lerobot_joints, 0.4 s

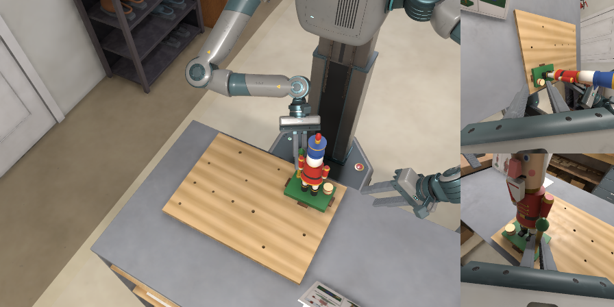R joints 50 19 -95 126 5 -86 74, 483 78 955, 62 35 -70, 50 -87 0, 11. L joints 61 69 -74 101 116 -63 19, 537 323 1042, 0 -64 -77, 0 -77 64, 45. Torso joints 868. Base. Camera 1194 330 2101, -46 -34 -82, -51 86 -7
{"right_j1.pos": 50.1, "right_j2.pos": 18.6, "right_j3.pos": -94.8, "right_j4.pos": 125.6, "right_j5.pos": 5.1, "right_j6.pos": -85.6, "right_j7.pos": 74.4, "right_grip.pos": 8, "left_j1.pos": 60.8, "left_j2.pos": 69.4, "left_j3.pos": -73.8, "left_j4.pos": 100.6, "left_j5.pos": 116.1, "left_j6.pos": -63.2, "left_j7.pos": 18.6, "left_grip.pos": 36, "t1.pos": 868.0, "forward.pos": 0.0, "left.pos": 0.0, "turn_left.pos": 0.0}

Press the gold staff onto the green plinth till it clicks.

{"right_j1.pos": 50.1, "right_j2.pos": 18.7, "right_j3.pos": -94.8, "right_j4.pos": 125.7, "right_j5.pos": 5.0, "right_j6.pos": -85.6, "right_j7.pos": 74.4, "right_grip.pos": 35, "left_j1.pos": 60.8, "left_j2.pos": 69.4, "left_j3.pos": -73.8, "left_j4.pos": 100.7, "left_j5.pos": 116.1, "left_j6.pos": -63.2, "left_j7.pos": 18.7, "left_grip.pos": 36, "t1.pos": 868.2, "forward.pos": -0.1, "left.pos": -0.1, "turn_left.pos": 0.0}
